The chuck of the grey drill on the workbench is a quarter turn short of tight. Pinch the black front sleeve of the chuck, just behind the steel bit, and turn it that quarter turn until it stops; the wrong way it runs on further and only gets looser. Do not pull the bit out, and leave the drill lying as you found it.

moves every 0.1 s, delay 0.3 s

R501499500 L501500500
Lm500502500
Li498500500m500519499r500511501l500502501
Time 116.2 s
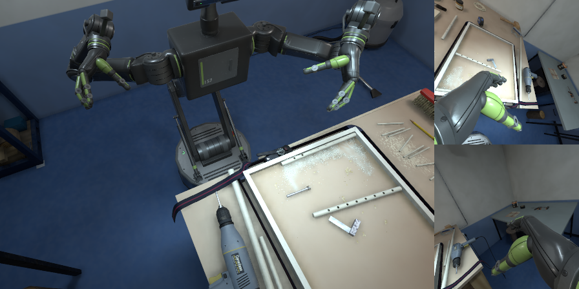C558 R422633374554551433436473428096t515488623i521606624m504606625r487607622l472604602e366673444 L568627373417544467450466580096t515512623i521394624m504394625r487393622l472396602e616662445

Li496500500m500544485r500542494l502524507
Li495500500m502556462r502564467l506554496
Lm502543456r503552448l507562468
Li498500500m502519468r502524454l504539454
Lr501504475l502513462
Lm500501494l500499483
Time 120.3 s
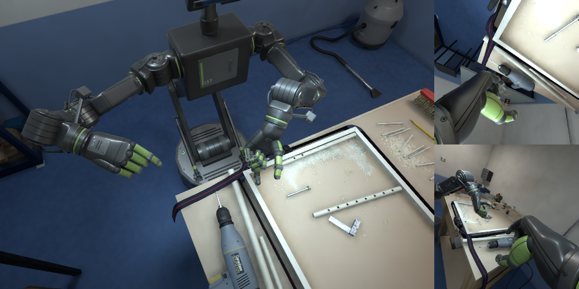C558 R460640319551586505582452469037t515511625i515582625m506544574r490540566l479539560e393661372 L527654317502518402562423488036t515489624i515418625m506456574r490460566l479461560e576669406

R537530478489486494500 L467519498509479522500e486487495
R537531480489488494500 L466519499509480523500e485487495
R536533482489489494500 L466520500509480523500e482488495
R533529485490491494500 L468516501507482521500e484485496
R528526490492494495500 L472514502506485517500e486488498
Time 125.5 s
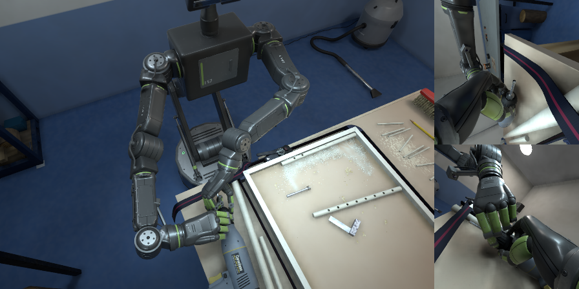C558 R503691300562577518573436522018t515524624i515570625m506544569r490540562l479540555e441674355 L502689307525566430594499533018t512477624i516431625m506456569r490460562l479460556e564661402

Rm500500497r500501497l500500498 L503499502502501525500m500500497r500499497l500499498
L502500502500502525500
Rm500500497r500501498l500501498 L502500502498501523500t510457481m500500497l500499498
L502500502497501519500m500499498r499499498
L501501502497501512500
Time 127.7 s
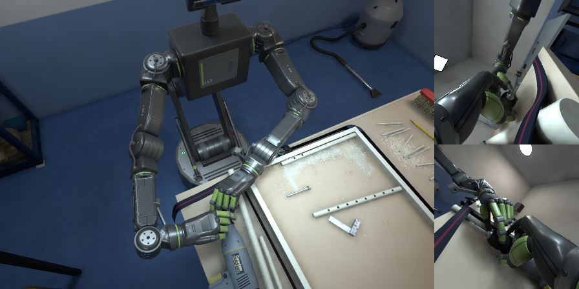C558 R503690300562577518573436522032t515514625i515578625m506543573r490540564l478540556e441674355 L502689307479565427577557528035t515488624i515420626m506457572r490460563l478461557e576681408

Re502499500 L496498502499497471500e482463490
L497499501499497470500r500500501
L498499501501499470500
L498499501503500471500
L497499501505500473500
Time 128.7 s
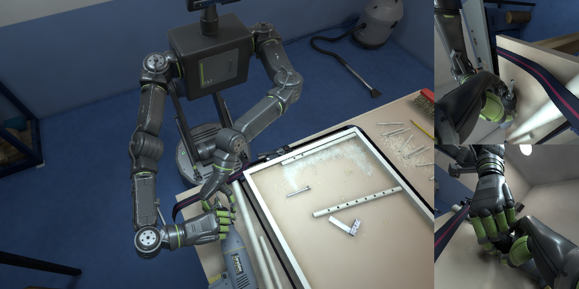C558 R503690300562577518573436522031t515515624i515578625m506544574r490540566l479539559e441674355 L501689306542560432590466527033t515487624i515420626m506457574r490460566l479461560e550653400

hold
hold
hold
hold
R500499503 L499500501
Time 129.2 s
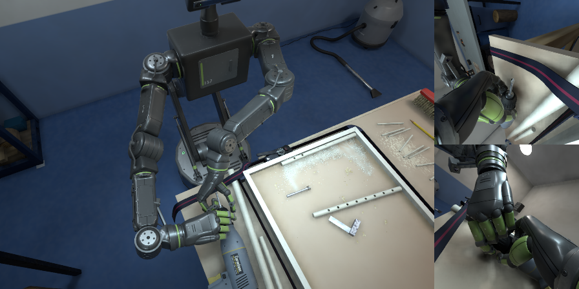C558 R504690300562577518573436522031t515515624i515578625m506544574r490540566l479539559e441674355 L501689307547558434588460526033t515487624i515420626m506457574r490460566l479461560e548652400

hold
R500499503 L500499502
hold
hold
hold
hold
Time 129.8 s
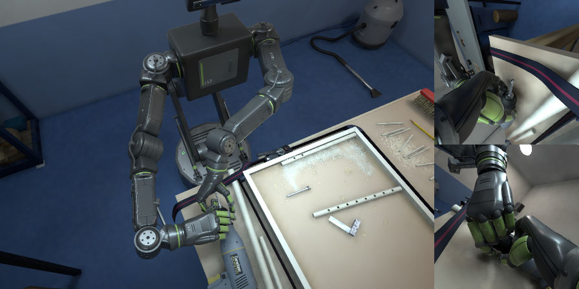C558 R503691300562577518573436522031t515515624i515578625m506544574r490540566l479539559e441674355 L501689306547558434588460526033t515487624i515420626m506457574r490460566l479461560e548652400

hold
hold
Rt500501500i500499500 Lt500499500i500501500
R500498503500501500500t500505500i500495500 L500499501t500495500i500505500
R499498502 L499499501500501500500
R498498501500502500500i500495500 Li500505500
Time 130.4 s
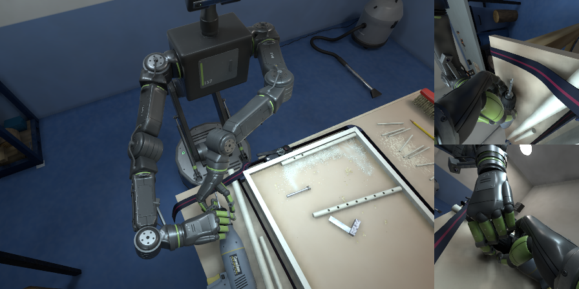C558 R503691300562577518573436522031t515515624i515578625m506544574r490540566l479539559e441674355 L501689306547558434588460526033t515487624i515420626m506457574r490460566l479461560e548652400

Rt500498500i500496500 L500498501499501500500t500496500i500506500
Ri500496500 L500498501i500506500
R500498502i500496500 L500499501500501500500t500496500i500506500
R500499502i500496500 L501499502t500496500i500501500
Ri500496500 L501499502500500501500t500499500i500503499
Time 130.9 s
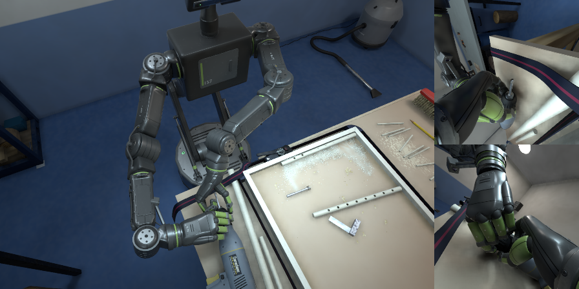C558 R503690300562576517574436520026t515517624i515571625m506544574r490540566l479539559e439675355 L500689306546558433588460525023t515480624i515428626m506457574r490460566l479461560e548652400

Rt500505500 L502498502498498508500t501484497i502518495m500500498r500500498l500499499
Rt501519497i502484496m500500498r500500498l500500499 L502498502495496517500t503468490i505534487m500500497r500500497l500500497
Rt503534491i505470488m500500497r500500497l501500497 L503498503494496522500t505457482i507543479m500500497
Rt504542483i507460479m500500497 L504498503494496525500t507458482i507541480m500500497r500500497l501500497
Rt504540484m500500497r500500497 L504497502495495527500t509457481i508542479m500500497r500500497l501499497
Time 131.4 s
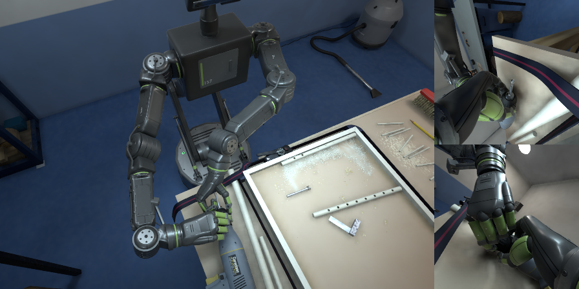C558 R503690299562576517574436520021t515520624i515568625m506544574r490540566l479539559e439675355 L500689306540561432592472528020t513478624i515430625m506457573r490460565l479461558e553654400

Rt504541483i506458478m500500497r500500497l501500497 L503498502497495527500t510458482i507543478m500500497
Rm500500497 L503498502500497527500t511459482i506543479m500500497r500500497l500500498e520521505
Rm500500497r500500497 L503497501502499527500t513459482m500500497l500500498
Rm500500497r500501497l500500498 L503498501501501527500m500500497r500499497l500500498
L504499501500503527500
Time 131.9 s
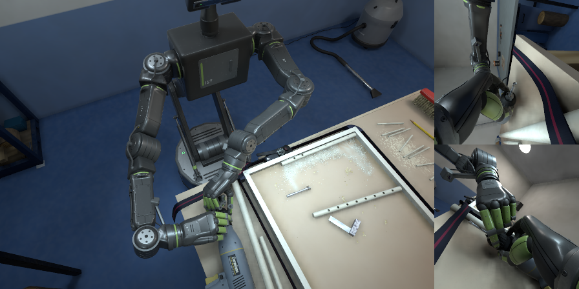C558 R502691299562577517574436520018t515523624i515568625m506544569r490540561l480539555e439675355 L501689306514570430591518537018t508476623i517430625m506457568r490460560l479460554e568664403

Rm500500497r500501498l500501498 L504499502498502524500t516459482m500499497l500499498
L502499502496501518500t517459482r499499498
Rm500501498r500501498l500501499 L500499502496500511500
L499498502498500505500t519459482i506543478m500499499r500499499l500499499
hold
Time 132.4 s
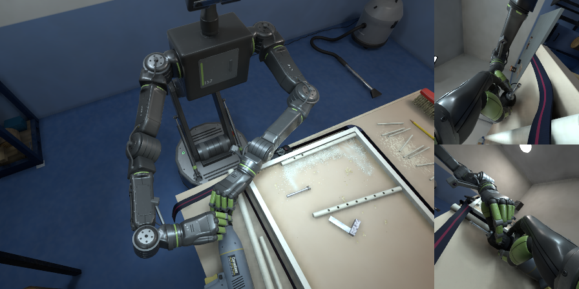C558 R502691299561577517575437520018t515524624i515569625m507544564r490541558l479540552e439675355 L502689306483569429576555534017t507475623i518430626m506456564r490459557l479459552e576677407

Ri509456477m500501499r499501499l500501499 Lt520459482r500498499
hold
hold
Rt502527491i505469488 Lt515471491i503530489
Rt500507499i501492499 Lt504493499i500507499r500501500
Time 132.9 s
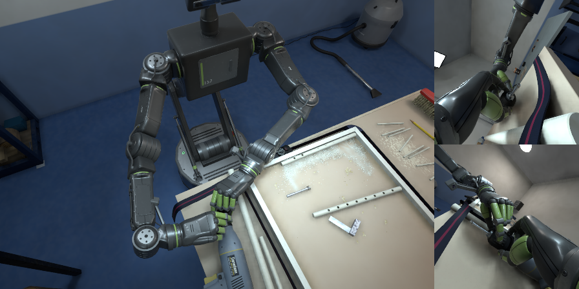C558 R502691299561578517575437520019t515524624i515569625m506545563r490542556l478541551e439675355 L502689306481567428575557534018t508476623i517430626m506455563r490457556l478458551e576679407

Rt499499500i498502500 Lt500501500i500498500
Rt498498500i491504500 Lt497503499i499496500
Rt500495499i497506499m500499502r500499501l500499501 Lt500507500i500493500m500500501r500500501l500500501
Rt500492500i498509499m500498506r500499504 Lt504512500i499487500m500501505r500501502l501502503
Ri499506499m500498507l501498505 Lt507509501i499493500m500501506r500501506l501502505
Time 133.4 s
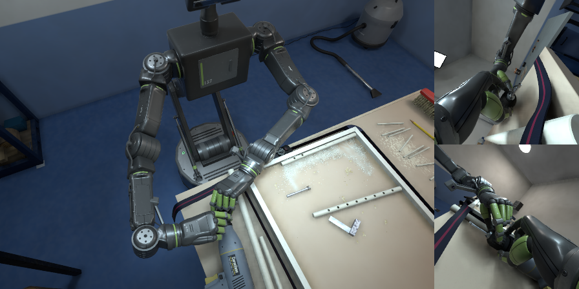C558 R502690299562577517574436520023t515520624i516571626m506546563r490542556l478541551e439675355 L502689306480567428574558533023t508479623i517428626m506455563r490458556l478458551e576679407

Rt500497501m500499507r500499507l501499504 Lt506504501m500500506r500501504l500501503
Rt500501500m500500506 L500500502499502499500t504499501i499502500m500500506r500502504l500501502
Rt500502500r500499505l500500502 L501500502497506497500m500501505r500501505l500501504
Rr500500502l500500502 L502499502496508492500t501498500m500501504e500488498
Rm500500501r500500502 L499498502498505484500
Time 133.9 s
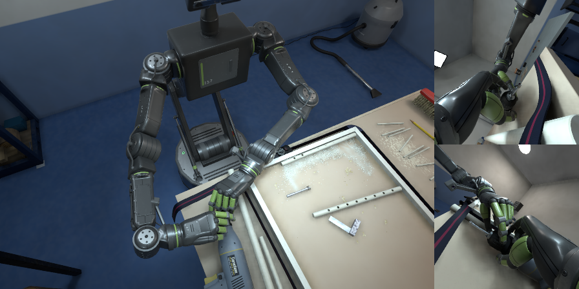C558 R503690299562576517574436520033t515514624i515579625m506543571r490540563l479539555e439675355 L501689306479566428575558532036t514489624i516419626m506456570r490459561l478460555e576679407

Rl500500502 L496497502501502476500l501500502
L496498502500499472500r500500501
Rl501500502 L497499502499498472500
L498498502499498473500
L498498502500498475500
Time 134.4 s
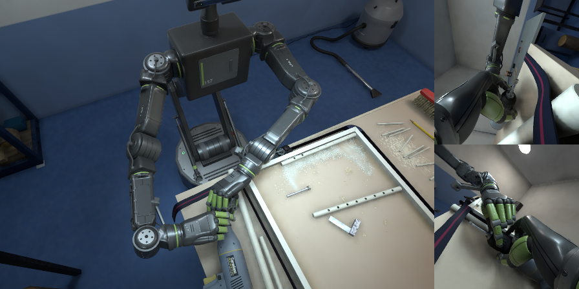C558 R503690299562576517574436520031t515515624i515579625m506543574r490540566l478539558e439675355 L501689306497569428592530525033t515487624i515420626m506457574r490460566l479462559e572664404

L498499502500499480500
L499499502500500486500e484495497
hold
hold
L501498501500500500500
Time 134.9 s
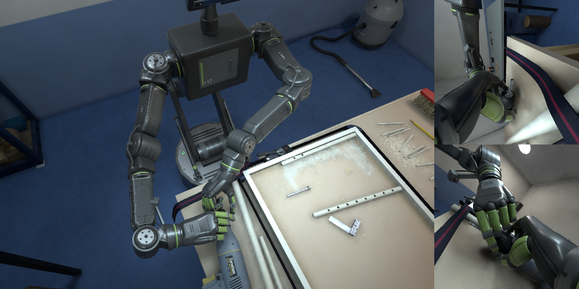C558 R502691299562576517574436520031t515515624i515579625m506543574r490540566l479539559e439675355 L501689306526564428596491527033t515487624i515420626m506457574r490460566l479462560e562653402

hold
hold
L500499502
hold
hold
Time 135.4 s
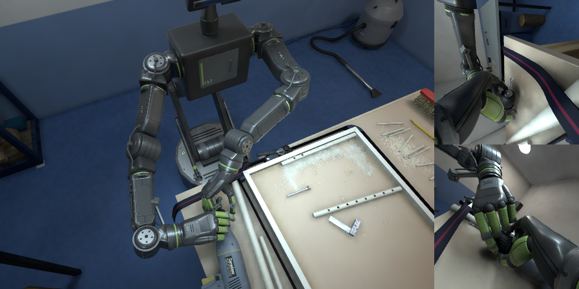C558 R503690299562577517574436520031t515515624i515579625m506543574r490540566l479539559e439675355 L501689306527564428596490527033t515487624i515420626m506457574r490460566l479461560e561653402

hold
Rt499501501
hold
hold
Rt500501500
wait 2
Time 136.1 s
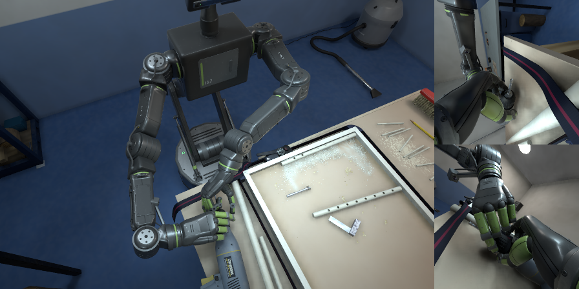C558 R503690299562577517574436520031t515515625i515579625m506543574r490540566l479539559e439675355 L501689306527564428596490527033t515487624i515420626m506457574r490460566l479461560e561653402

hold
hold
hold
hold
Rt501501499
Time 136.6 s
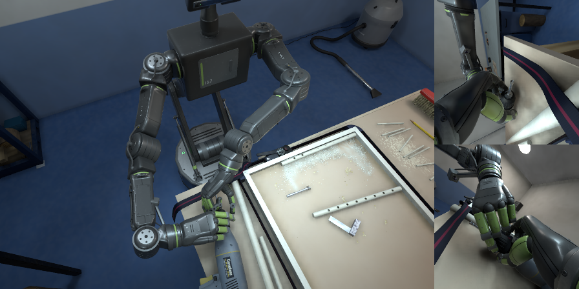C558 R503691299562577517574436520031t515515625i515579625m506543574r490540566l479539559e439675355 L501689306527564428596490527033t515487624i515420626m506457574r490460566l479461560e561653402

hold
hold
hold
hold
hold
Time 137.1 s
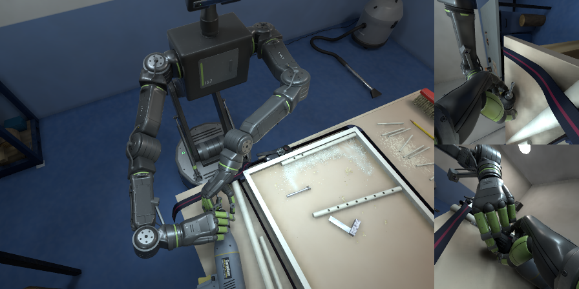C558 R503691299562576517574436520031t515515624i515579625m506543574r490540566l479539559e439675355 L501689306527564428596490527033t515487624i515420626m506457574r490460566l479462560e561653402

hold
hold
Rt500502500
hold
Rt500497501i500504501 Lt500497500i500504500
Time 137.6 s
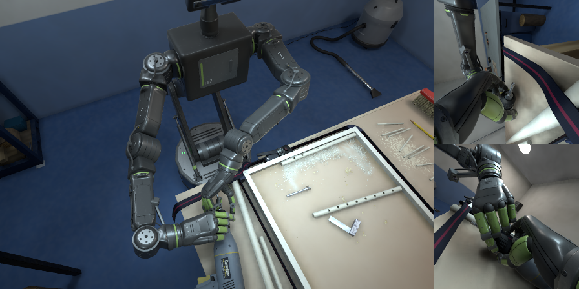C558 R503691299562576517574436520031t515515624i515579625m506543574r490540566l479539559e439675355 L501689306527564428596490527033t515487624i515420626m506457574r490460566l479461560e561653402

R498495502498501500500t500483500i500516500 L501499501500502500500t500495500i500505500
R495490502497502500500t501475499i500520500 L501499501500504500500i500505499
R491485500495504501500t500479499i500517499 L500498500500506500500t500496500i500507499
R489482497493505501500t500490499i500510499 L500498500500506500500t500496500i500501500
R488481494491506501500 L500499501499506500500t500496500
R488482490490507501500t500501500 L501499501499505500500t500496500
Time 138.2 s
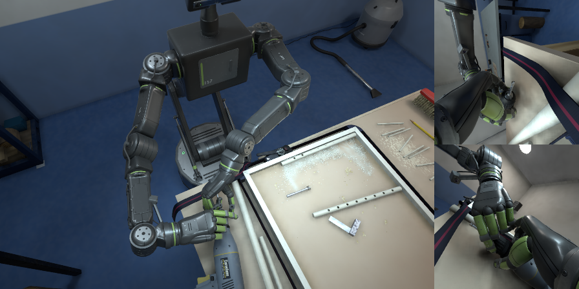C558 R500687299562578512575437520063t515493624i515598625m506543574r490540566l479539559e434676355 L500689306523564427597489521026t515482624i515425625m506457574r490460566l479461560e562654402

R491485486489509501500 L501498501500504500500t500496500
R495489484488509501500 Lt500499500
R500495483487509502500 Lt500488497i501515497m500500499r500500499l500499499
R506500482487510502500 Lt502472491i503531491m500500497r500500497l500500498
R513505485487510501500 Lt504458481i506542481l501500497
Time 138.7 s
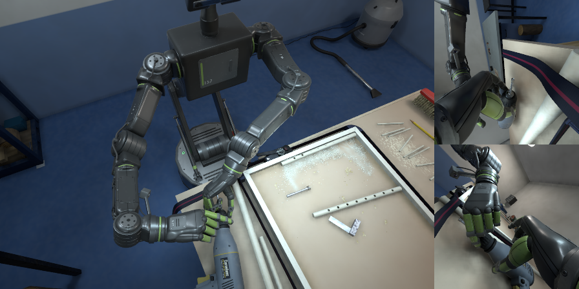C558 R495679290561579488579442521067t515491624i515603625m506543574r490540566l479539559e427674357 L500689305517564425599489513022t515478625i515425626m506457574r490460566l479461560e563657402

R519507490488509501500 Lt505458481m500500497r500500497l501500497
R519506495491507501500e499507501 Lt506457481i508542481m500500497r500500497
R516504498494504501500 L500499502m500500497r500500497l500500497
R513502501496502500500 L500499502500499501500i507542480m500500497r500500497
R513501503 L500499502500498501500
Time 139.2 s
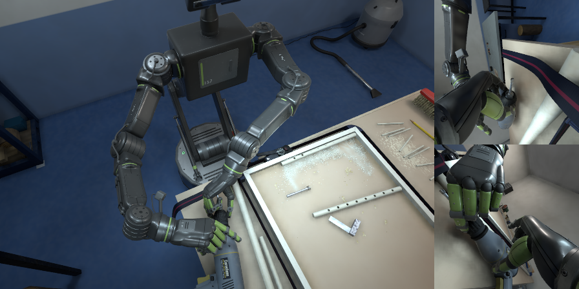C558 R502682282554575461584449520067t515491624i515603625m506543574r490540566l479539559e425678357 L500689305517564425598489514018t515475624i516428625m506457570r490460562l479461556e562656402

R512499503 L500499503500496500500m500500497r500499497l500499498
R512499503500500500500 L501499504500495500500
R512499503t501505502 L501499504500494500500
R513499504t501508503 L501498505500493501500t508457480i508541482m500499498r499499498l500499499
R514500504t501512504 L501498505500493500500
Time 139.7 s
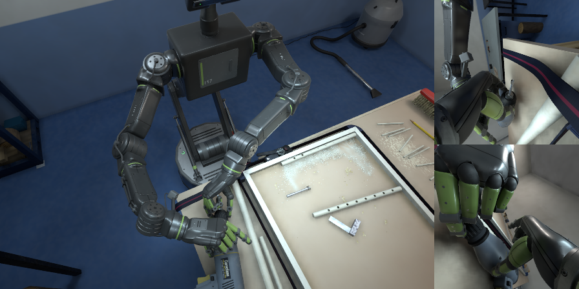C558 R507683281553573457585450519073t514485622i515603625m506543574r490540566l479539559e427679357 L500689305521564426598489519018t513476624i514429625m506457566r491460558l479460553e562655402

R514501505t502517505 L502499505500494500500
R512501504t503518506 L501499505500495500500m500499499r500498499l500499499
R509501503t504517505 Le497504499
R505501502t504515504 L500499502500498500500
R503501502t504515504
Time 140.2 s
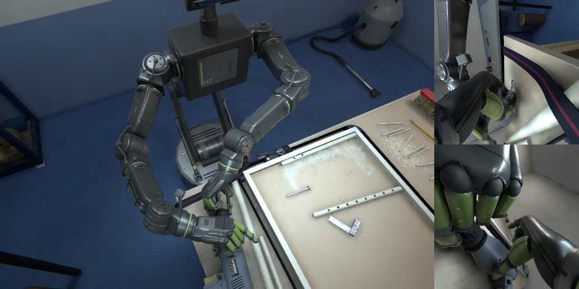C558 R512682282552574457585451519071t513487623i515603625m506543574r490540566l479539559e430679357 L501689306529564429595490529018t516475624i514429625m506455564r490458556l478459552e562653402

hold
Rt505513503
Rt505513503
hold
Lt503458480i508542481
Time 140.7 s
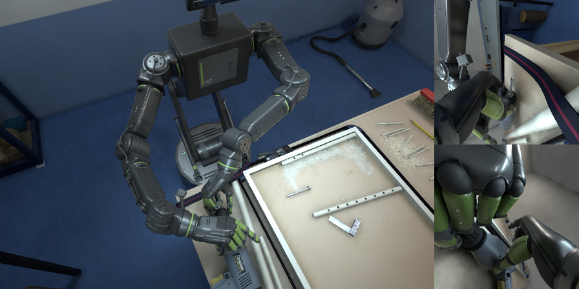C558 R512682282552574457585451519067t514491624i515603625m506543574r490540566l479539559e430679357 L501689306530564429595490531018t517475624i514429625m506455563r490457556l478458551e562654402

Rt505512503
hold
Rt506512503
hold
hold
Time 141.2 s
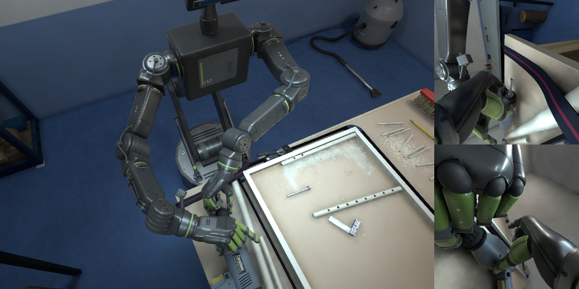C558 R512682282552574457585451519067t514492624i515603625m506543574r490540566l479539559e430679357 L501689306530564429595490531018t517475624i514429625m506455563r490457556l478458551e562654402

hold
hold
Rt506512503 Lt502458480
hold
hold
